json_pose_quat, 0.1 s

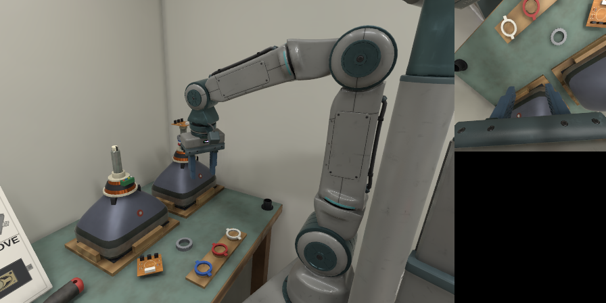R 405 83 943, 11 -7 -99, 25 97 -4, 50. Camera -140 489 1247, 69 -64 -33, -67 -74 2
{"arm": {"position": [0.405, 0.083, 0.943], "rotation": [0.061, 0.127, 0.990, -0.026], "gripper": 0.050}}

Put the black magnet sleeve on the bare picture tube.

{"arm": {"position": [0.387, 0.033, 0.930], "rotation": [0.071, 0.191, 0.978, -0.035]}}
